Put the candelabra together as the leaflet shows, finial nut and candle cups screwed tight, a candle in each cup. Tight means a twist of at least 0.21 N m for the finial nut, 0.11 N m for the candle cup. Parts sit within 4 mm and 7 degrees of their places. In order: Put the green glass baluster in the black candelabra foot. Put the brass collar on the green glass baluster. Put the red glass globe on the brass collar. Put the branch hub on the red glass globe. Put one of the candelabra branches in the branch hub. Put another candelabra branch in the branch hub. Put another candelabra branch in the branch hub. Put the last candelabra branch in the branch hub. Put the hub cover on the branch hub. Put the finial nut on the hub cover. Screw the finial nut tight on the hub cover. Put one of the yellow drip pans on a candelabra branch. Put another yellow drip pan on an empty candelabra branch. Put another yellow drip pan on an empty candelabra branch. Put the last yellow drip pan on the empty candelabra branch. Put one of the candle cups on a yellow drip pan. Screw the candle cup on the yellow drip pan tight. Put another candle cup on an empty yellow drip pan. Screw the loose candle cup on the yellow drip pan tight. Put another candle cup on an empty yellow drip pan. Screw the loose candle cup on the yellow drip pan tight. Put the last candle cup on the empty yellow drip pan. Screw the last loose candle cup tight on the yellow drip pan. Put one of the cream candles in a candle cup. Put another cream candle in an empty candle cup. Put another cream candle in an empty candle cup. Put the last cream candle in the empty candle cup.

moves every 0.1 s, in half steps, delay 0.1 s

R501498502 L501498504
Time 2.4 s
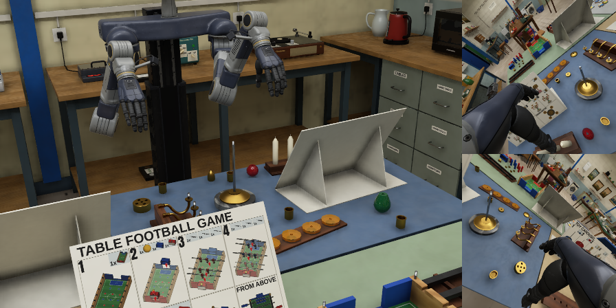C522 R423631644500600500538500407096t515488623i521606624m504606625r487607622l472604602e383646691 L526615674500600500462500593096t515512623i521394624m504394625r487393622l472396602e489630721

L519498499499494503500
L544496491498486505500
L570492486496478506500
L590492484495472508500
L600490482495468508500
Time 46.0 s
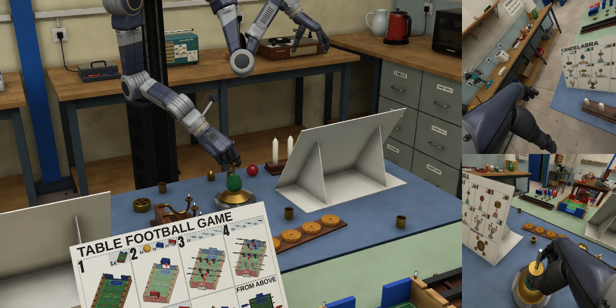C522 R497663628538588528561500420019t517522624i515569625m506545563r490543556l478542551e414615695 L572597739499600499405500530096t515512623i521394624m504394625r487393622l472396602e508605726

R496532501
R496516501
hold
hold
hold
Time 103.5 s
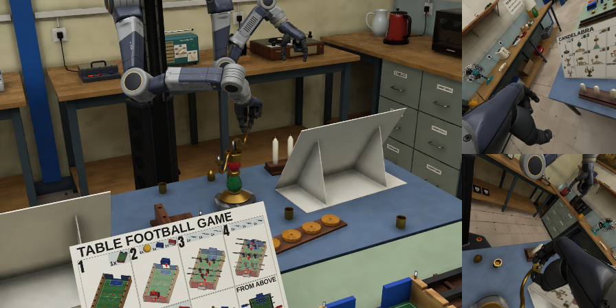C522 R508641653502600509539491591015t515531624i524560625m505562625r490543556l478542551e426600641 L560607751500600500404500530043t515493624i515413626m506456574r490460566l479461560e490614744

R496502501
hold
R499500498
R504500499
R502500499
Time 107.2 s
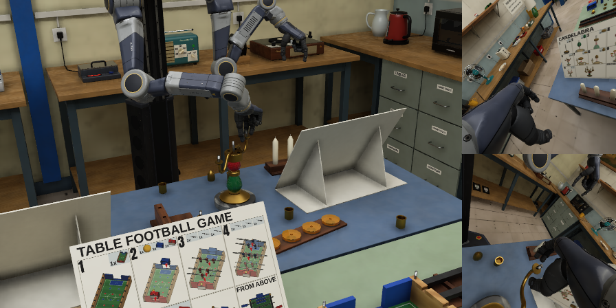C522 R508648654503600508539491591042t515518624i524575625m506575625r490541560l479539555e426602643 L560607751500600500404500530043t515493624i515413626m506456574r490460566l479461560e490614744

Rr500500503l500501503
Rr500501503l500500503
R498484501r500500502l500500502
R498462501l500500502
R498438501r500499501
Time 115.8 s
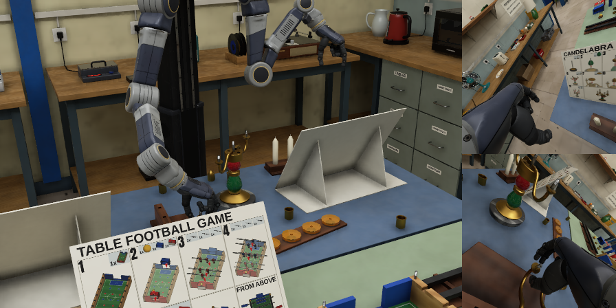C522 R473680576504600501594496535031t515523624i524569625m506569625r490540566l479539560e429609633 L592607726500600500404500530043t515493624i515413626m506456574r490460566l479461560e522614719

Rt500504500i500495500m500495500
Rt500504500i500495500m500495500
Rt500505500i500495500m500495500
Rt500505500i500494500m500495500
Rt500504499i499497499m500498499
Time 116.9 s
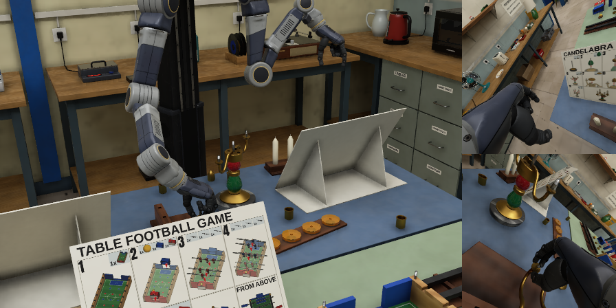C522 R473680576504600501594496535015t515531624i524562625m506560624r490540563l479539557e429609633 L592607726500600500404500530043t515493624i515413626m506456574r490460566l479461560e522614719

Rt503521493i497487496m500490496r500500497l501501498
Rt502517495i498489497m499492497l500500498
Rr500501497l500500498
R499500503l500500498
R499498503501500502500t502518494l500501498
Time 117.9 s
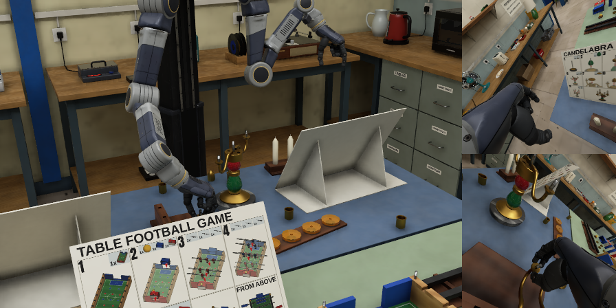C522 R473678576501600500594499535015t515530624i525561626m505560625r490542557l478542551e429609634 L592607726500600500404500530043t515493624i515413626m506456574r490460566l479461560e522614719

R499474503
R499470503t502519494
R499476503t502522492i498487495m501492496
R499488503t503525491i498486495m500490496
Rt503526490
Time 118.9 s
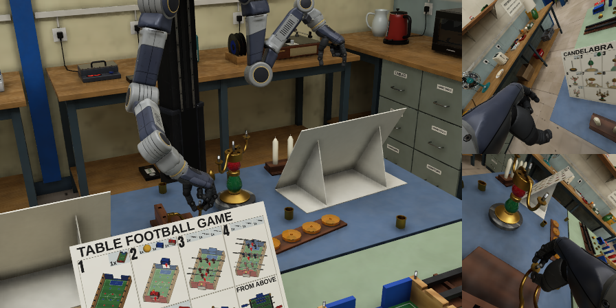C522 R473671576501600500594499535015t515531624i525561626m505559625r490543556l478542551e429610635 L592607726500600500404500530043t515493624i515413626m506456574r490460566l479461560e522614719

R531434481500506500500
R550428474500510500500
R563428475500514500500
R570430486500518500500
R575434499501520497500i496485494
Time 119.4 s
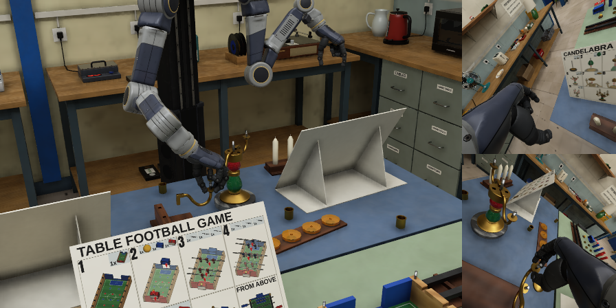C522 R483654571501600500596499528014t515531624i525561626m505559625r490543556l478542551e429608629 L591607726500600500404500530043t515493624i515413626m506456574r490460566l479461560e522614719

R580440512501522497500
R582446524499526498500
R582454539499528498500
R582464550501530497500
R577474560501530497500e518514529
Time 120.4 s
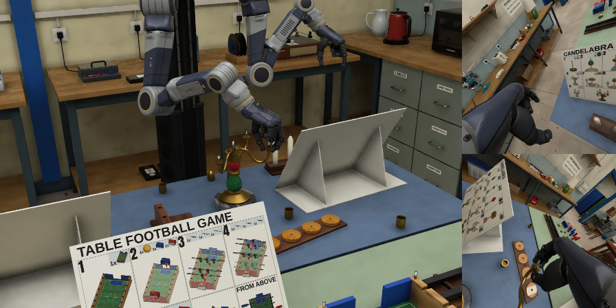C522 R523635592505600500598495479015t515531624i523562626m505559625r490543556l478542551e439614643 L592607726500600500404500530043t515493624i515413626m506456574r490460566l479461560e522614719

R500516577499518498500
R489516566500514500500
R484514551500510500500
R482512537500506500500
R486508525
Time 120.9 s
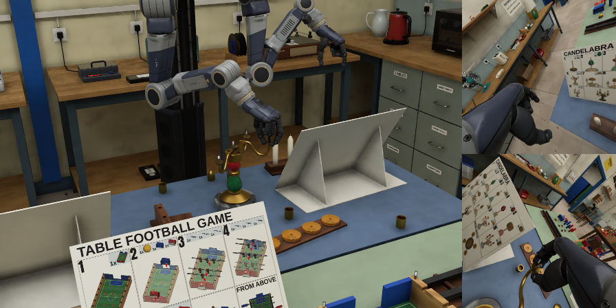C522 R524639614506600499592494460015t514531624i523562626m505559625r490543556l478542551e440615670 L592607727500600500404500530043t515493624i515413626m506456574r490460566l479461560e522614719

hold
R496500501
hold
hold
hold
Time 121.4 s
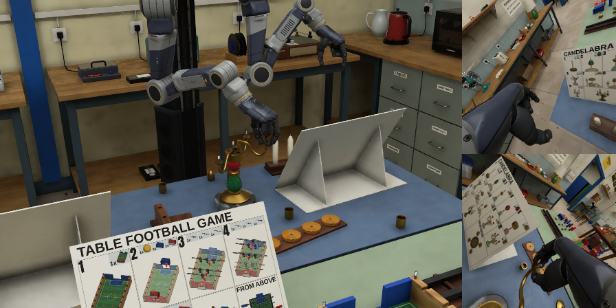C522 R523640617506600499591494459015t514531624i523562626m505559625r490543556l478542551e441613676 L592607726500600500404500530043t515493624i515413626m506456574r490460566l479461560e522614719

R496500501500502500500
hold
hold
hold
R497502499500498500500
R497506499
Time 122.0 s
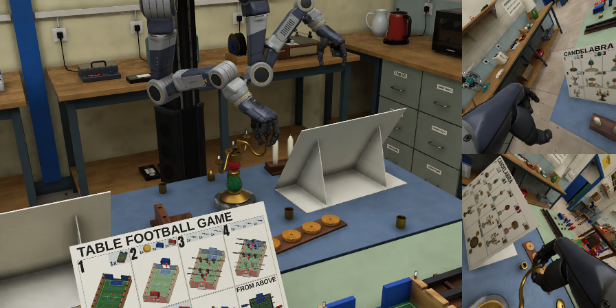C522 R523640617506600499591494459015t514531624i523562626m505559625r490543556l478542551e441613676 L592607726500600500404500530043t515493624i515413626m506456574r490460566l479461560e522614719

R497510499
R498510501
R499506503
R497504503
R497502503
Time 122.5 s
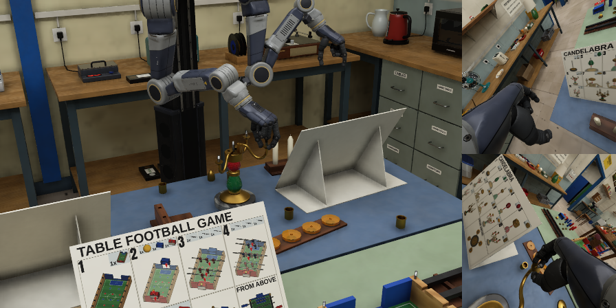C522 R523643617506600499591494459015t514531624i523562626m505559625r490543556l478542551e441613677 L592607726500600500404500530043t515493624i515413626m506456574r490460566l479461560e522614719

Rt502524491i498484494m501490495
R497500499
R496502495
hold
hold
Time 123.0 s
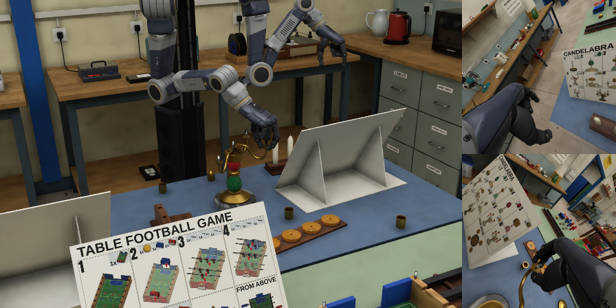C522 R523643617506600499591494459015t515531624i525561625m506560625r490543556l478542551e441613677 L592607726500600500404500530043t515493624i515413626m506456574r490460566l479461560e522614719

R499502503
hold
R499502503
R498502501
hold
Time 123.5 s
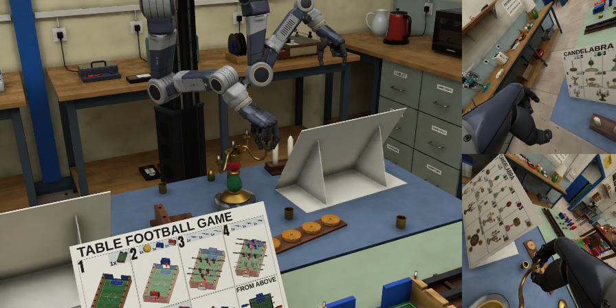C522 R523644617506600499591494459015t515531624i525561625m507559625r490543556l478542551e441613678 L592607726500600500404500530043t515493624i515413626m506456574r490460566l479461560e522614719

hold
hold
R498508501499500496500
R498516501498500494500
R497518503498500494500
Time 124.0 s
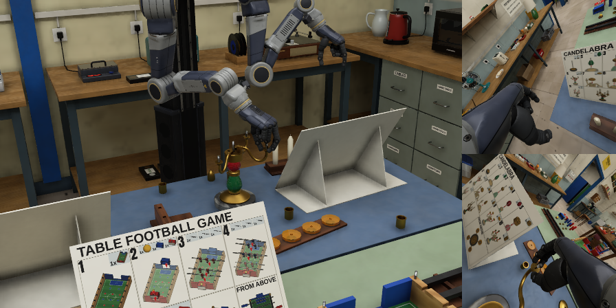C522 R523646617507600498591493459015t515531624i525561625m507559625r490543556l478542551e441613679 L592607726500600500404500530043t515493624i515413626m506456574r490460566l479461560e522614719

R497516503498500494500
hold
R498502501
hold
hold
Rt502519494i497488496m499493497
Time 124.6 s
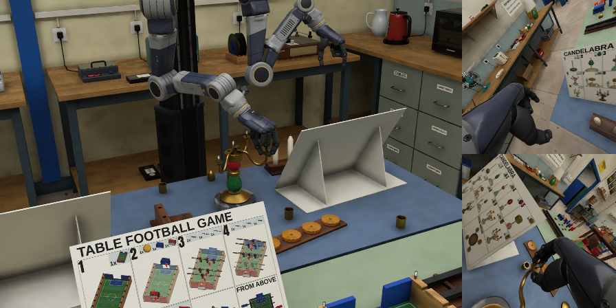C522 R523648617510599497591490459015t515531624i525561625m507560625r490543556l478542551e441611683 L592607726500600500404500530043t515493624i515413626m506456574r490460566l479461560e522614719

Rt501506499i499496499m500497499
R498500501t500499500i500501500m500501500
Rt500498500i500502500m501502500
Rt500497500i500503500m500503500
Rt500496500i500504500m500504500
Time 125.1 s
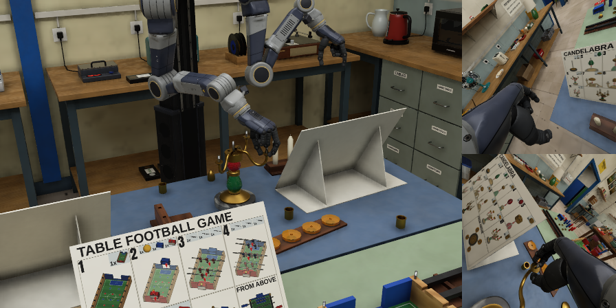C522 R523649617510599497591490459020t515528624i525564626m507562625r490543556l478542551e441611683 L592607726500600500404500530043t515493624i515413626m506456574r490460566l479461560e522614719

Rt500489500i499511500m500513500r500500503l501498502
Ri499511500m500513500r500499504l501497503
Rr500498507l500498505
Rr500499504
Rr500500503l500500503
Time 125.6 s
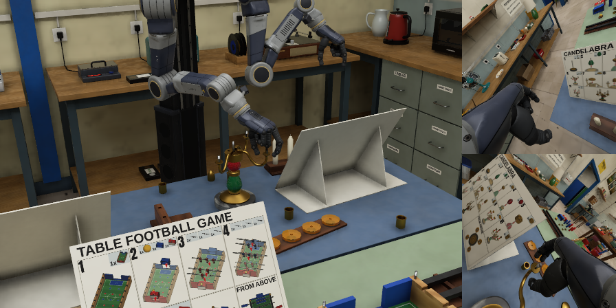C522 R523649617510599497591489459043t515518624i524576626m507576625r490541562l478539555e441611683 L592607726500600500404500530043t515493624i515413626m506456574r490460566l479461560e522614719

Rr500500502
Rr500500502l501500502
Rr500500502
Rl500500502e485504484
Rr500499501e475506475
Rr500499501l500500501e477506475
Re481504479
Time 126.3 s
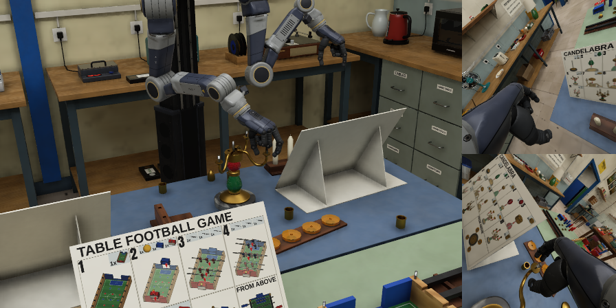C522 R523649617510599497591489459045t515517624i524576626m507576625r490541565l478539559e438612680 L592607726500600500404500530043t515493624i515413626m506456574r490460566l479461560e522614719

Re484504481
Re486502482
Re486502482
hold
Re490502485
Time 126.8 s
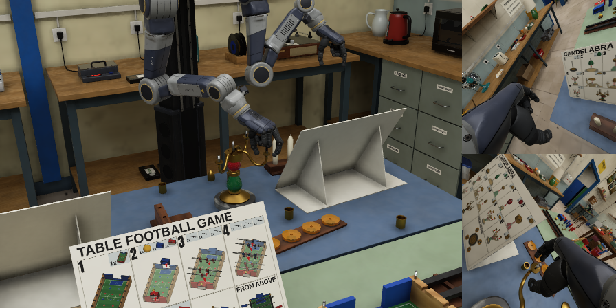C522 R523649617510599497591489459045t515517624i524576626m507576625r490540566l478539560e433613675 L592607726500600500404500530043t515493624i515413626m506456574r490460566l479461560e522614719

Re486502480
hold
R498480501e494500485
R498454501e500502483
R495450498500510500500
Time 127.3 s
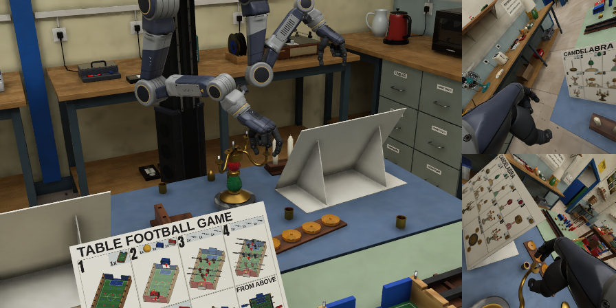C522 R523648617510599497591490459045t515517624i524576626m507576625r490540566l478539560e431613671 L592607726500600500404500530043t515493624i515413626m506456574r490460566l479461560e522614719

R487462488500524500500
R483474483501532502500
R479482480501534502500
R478486476501536502500
R475490475501538502500
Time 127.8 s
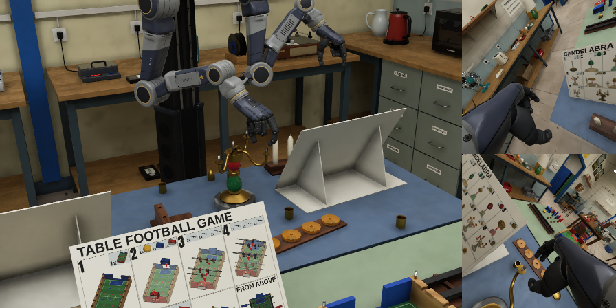C522 R520637613509599495580490441045t515517624i524576626m507576625r490540566l478539560e431613670 L592607726500600500404500530043t515493624i515413626m506456574r490460566l479461560e522614719

R476492473501538502500
R474494472501536502500
R473494470501536502500
R473494470501536502500
R471498470503536501500
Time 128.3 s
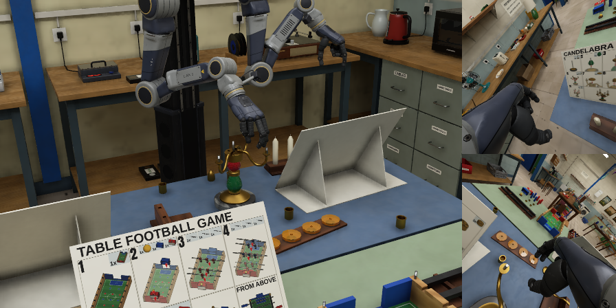C522 R513635605506600494554492416045t515517624i524576626m507576625r490540566l478539560e433614669 L592607726500600500404500530043t515493624i515413626m506456574r490460566l479461560e522614719

R471500469503538501500
R471500469500538500500
R471502470500536500500
R471504470501536502500
R472506468501536502500
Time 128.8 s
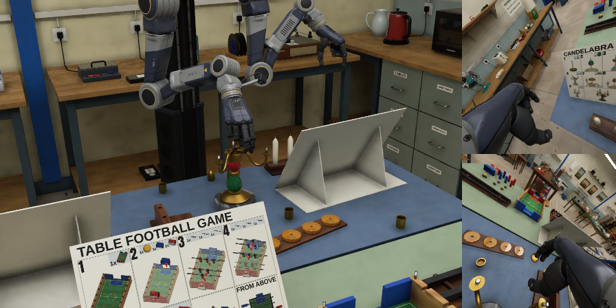C522 R505636597503600494522493403045t515517624i524576626m507576625r490540566l478539560e436615666 L592607726500600500404500530043t515493624i515413626m506456574r490460566l479461560e522614719

R472506466503536501500
R470506467503538501500
R470508467500538500500
R471510469500536500500
R471512469503536501500
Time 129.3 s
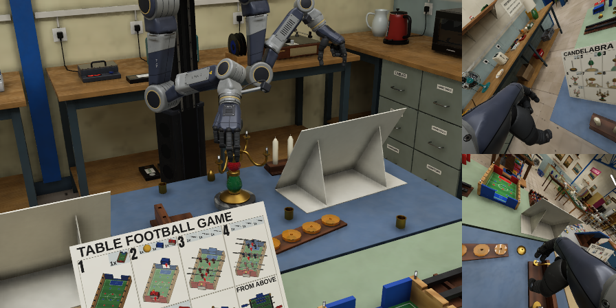C522 R498638587501600495486495401045t515517624i524576626m507576625r490540566l478539560e441615660 L592607726500600500404500530043t515493624i515413626m506456574r490460566l479461560e522614719

R471512469503536501500
R471514469502538499500
R472518468502538499500
R473520470502536499500
R472522472500536500500
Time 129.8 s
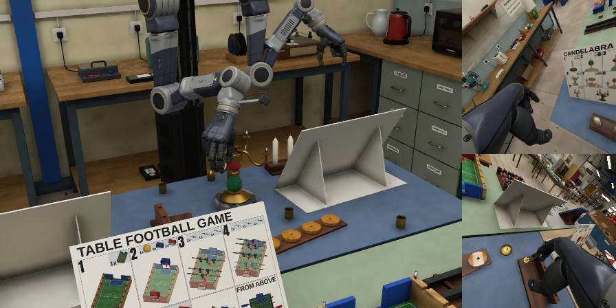C522 R491641579499600497455497411045t515517624i524576626m507576625r490540566l478539560e447615654 L592607726500600500404500530043t515493624i515413626m506456574r490460566l479461560e522614719

R471526470500536500500
R473528470502536499500
R473532470502538499500
R474536472502538499500
R475542475499534498500
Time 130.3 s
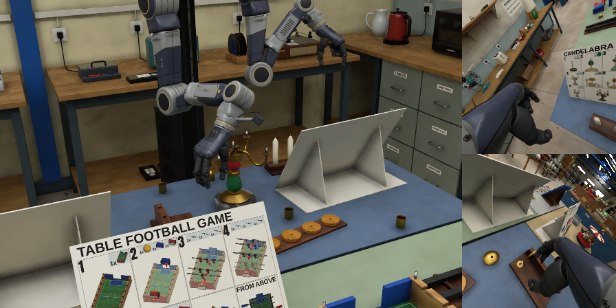C522 R483650570499600499425499434045t515517624i524576626m507576625r490540566l478539560e453614646 L592607726500600500404500530043t515493624i515413626m506456574r490460566l479461560e522614719

R479544480499532498500
R483546483500530500500
R486544486500526500500
R490540491499520498500
R493536494501514497500
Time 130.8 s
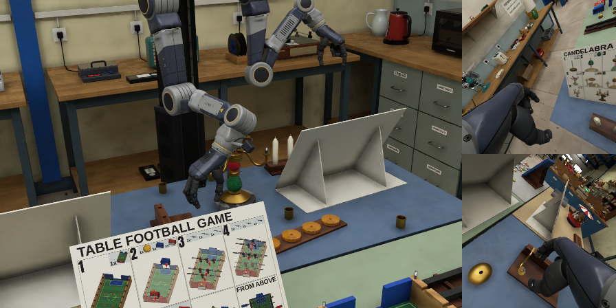C522 R478661564499600500410499457045t515517624i524576626m507576625r490540566l478539560e458612640 L592607726500600500404500530043t515493624i515413626m506456574r490460566l479461560e522614719

R495522498500508500500
R496508501
hold
hold
R504518500499500503500
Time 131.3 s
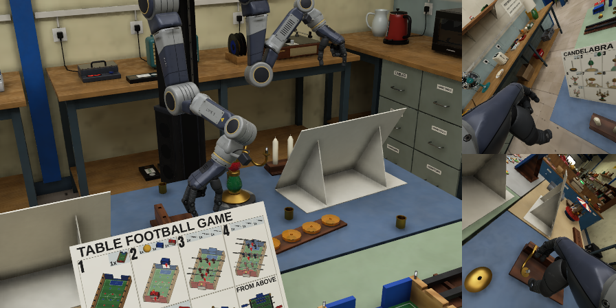C522 R477668563500600500406500466045t515517624i524576626m507576625r490540566l478539560e459611638 L592607726500600500404500530043t515493624i515413626m506456574r490460566l479461560e522614719

R506538500498500505500
R506544500498500505500
R503540501
R500532500
R498522501
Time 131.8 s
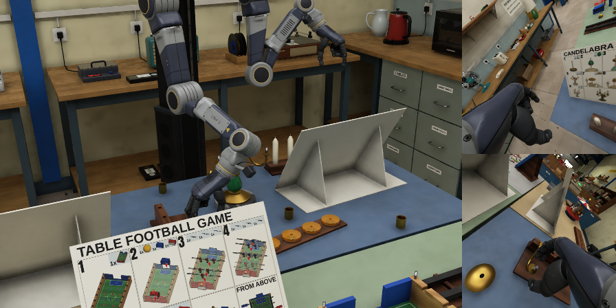C522 R479677562496600499406496466045t515517624i524576626m507576625r490540566l478539560e461610635 L592607726500600500404500530043t515493624i515413626m506456574r490460566l479461560e522614719

R497512503
hold
hold
hold
R499498498t500505500i499493499m500495500
R499496498
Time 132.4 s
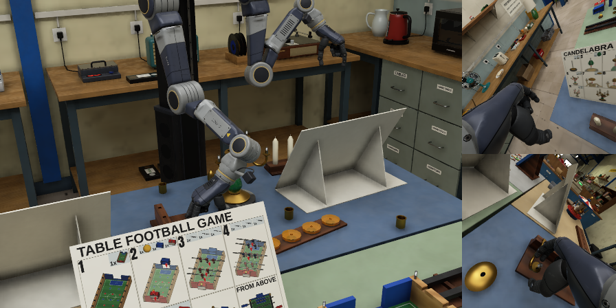C522 R478680563496600499406496466045t515517624i524576626m507576625r490540566l478539560e462609635 L592607726500600500404500530043t515493624i515413626m506456574r490460566l479461560e522614719

Rt500505500i500494500m500495500
Rt500504500i500496500m500495500
Rt500504500i500496500m500495500
Rt500504500i500495500m500495500
Rt500504500i500495500m500495500
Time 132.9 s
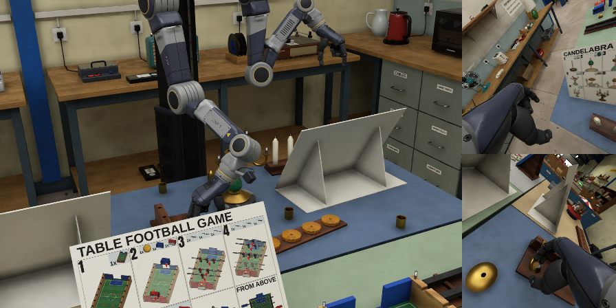C522 R479680562496600499406496466029t515524624i524567625m506568625r490540566l478539560e462609635 L592607726500600500404500530043t515493624i515413626m506456574r490460566l479461560e522614719

Rt500504500i500495500m500495500
Rt500504500i500495500m500495500
Rt500505500i500500499m500500499
Rt500502500i500501500
Rt501509498i499494499m500494498r500500499l500500499
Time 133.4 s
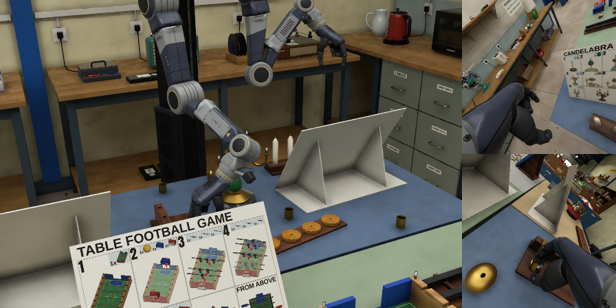C522 R478680562496600499406496466019t515529625i524563626m507563626r490540566l478539560e462609635 L592607726500600500404500530043t515493624i515413626m506456574r490460566l479461560e522614719

Rt502517494i498488497m499488496r500500497l501500497
Rt502524491i498484495m499485495
R498498501501500502500t502524491i498486495r500500497l501501497
R498496501498500505500t502525491i498486495r500500497l501501497
R499494503496500506500
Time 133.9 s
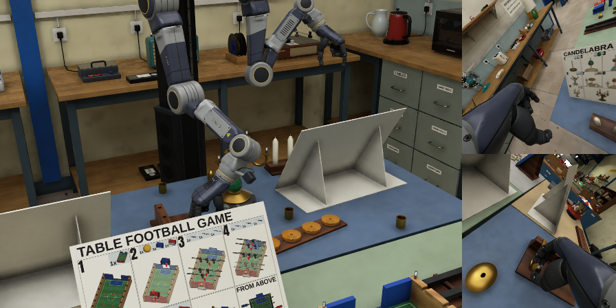C522 R478680562496600499406496466015t515530624i524560625m506562625r490540563l479539557e462609634 L592607726500600500404500530043t515493624i515413626m506456574r490460566l479461560e522614719

R499490503498500505500t502522492i497489496m500489495r500500497l500500498
R498486501t502517494i497491497m500490496l500500498
R498480501500500500500r500501497l500500498
R497476503l500501498
R499472503t502519494
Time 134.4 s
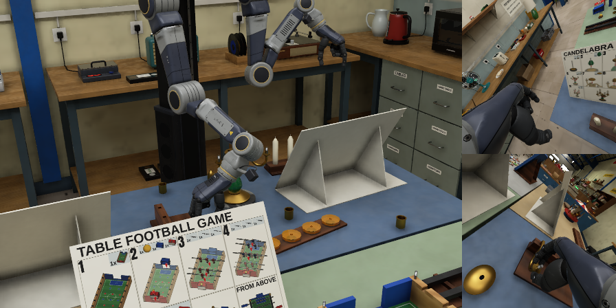C522 R478677562493600497406492466016t515530624i524560625m507562626r490540559l479540553e462609635 L592607726500600500404500530043t515493624i515413626m506456574r490460566l479461560e522614719

R501472502t502522493i498489496m499488495r500501499
R499482503t503524491i498488495m499487494l500501499
Rt503525491i498487495m499486494r499501499
Rr499501499
hold
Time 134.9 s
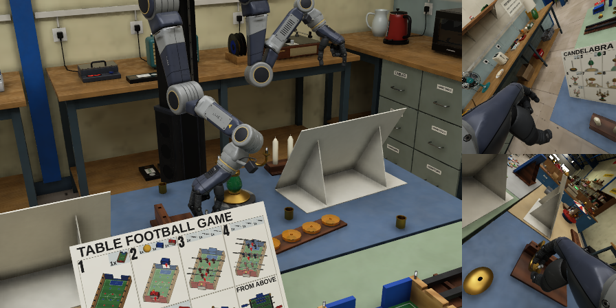C522 R478672562493600497406492466015t515531624i524560625m506562626r490542557l478541551e462610636 L592607726500600500404500530043t515493624i515413626m506456574r490460566l479461560e522614719

R500494500
R498472501
R499446503500496500500
R498424507500488500500
R501410513500478500500
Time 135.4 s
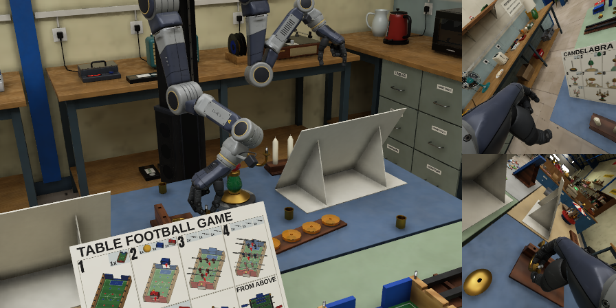C522 R478668562493600497406492466015t515531624i524560625m506562626r490542556l478542551e461610637 L592607726500600500404500530043t515493624i515413626m506456574r490460566l479461560e522614719

R501412519500470500500
R502422523502466499500
R503438525502464499500
R502450527500464500500
R502460527500464500500
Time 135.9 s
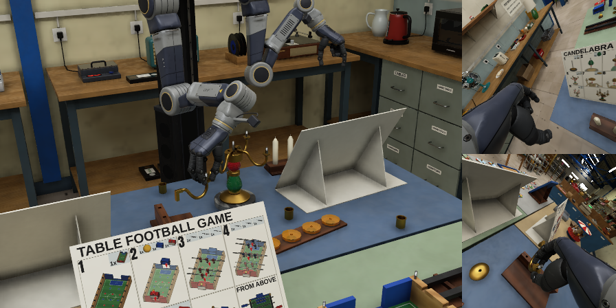C522 R479644567495600496420493440015t515531624i524560625m506562626r490542556l478542551e455613644 L592607726500600500404500530043t515493624i515413626m506456574r490460566l479461560e522614719

R502466527500464500500
R502472527502464499500
R504476526502464499500
R502480527500464500500
R502484527500464500500
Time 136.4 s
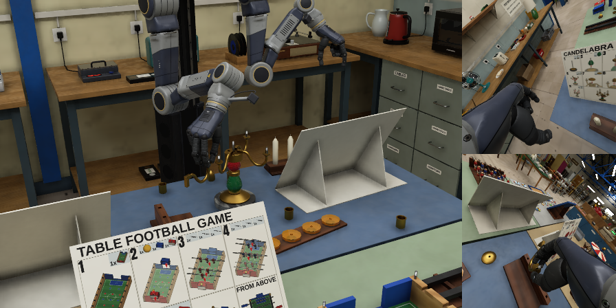C522 R481635574497600496445494417015t515531624i524560625m506562626r490542556l478542551e447615653 L592607726500600500404500530043t515493624i515413626m506456574r490460566l479461560e522614719

R502486527501464497500
R502488527501464497500
R501492523500466500500
R502494521500468500500
R500496517502472499500
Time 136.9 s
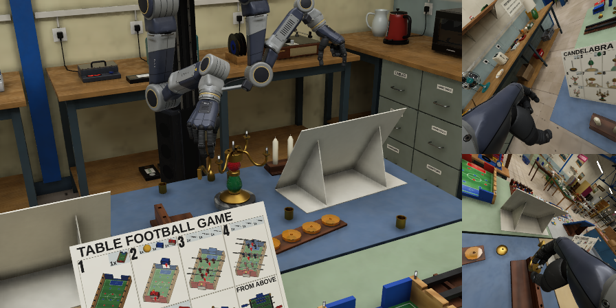C522 R482632581499600495474495404015t515531624i525560625m506562626r490542556l478542551e441615663 L592607726500600500404500530043t515493624i515413626m506456574r490460566l479461560e522614719

R501498513502478499500
R499498509500482500500
R498500507499486498500
hold
R499498503
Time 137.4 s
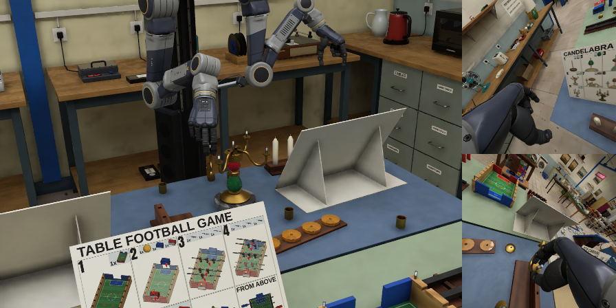C522 R482632584499600496496496400015t515531624i525560625m506562626r490542556l478542551e437615668 L592607726500600500404500530043t515493624i515413626m506456574r490460566l479461560e522614719

hold
hold
B499500500
B492503500
B479509500
R495496508498500501500 B464515500
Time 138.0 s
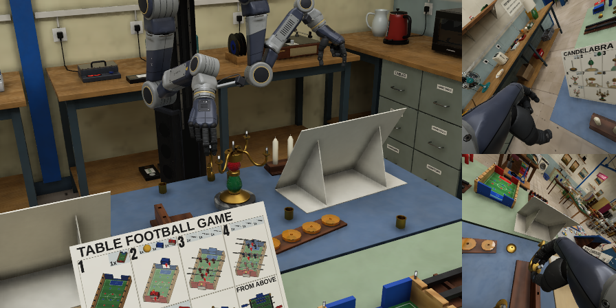C522 R482632584500600496498496400015t515531624i525560625m506562626r490542556l478542551e437614669 L592607726500600500404500530043t515493624i515413626m506456574r490460566l479461560e522614720

R493492516 B454518500
B450520500
B452519500
B460516500
B472511500
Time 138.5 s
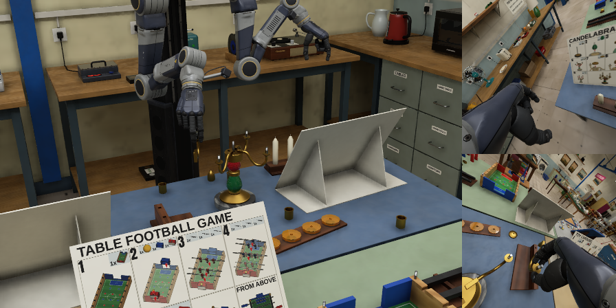C522 R471631611500600495498495400015t515531624i525560625m506562626r490542556l478542551e426614693 L580607753501600499404501529043t515493624i515413626m506456574r490460566l479461560e512614744

B487505500
hold
hold
hold
hold
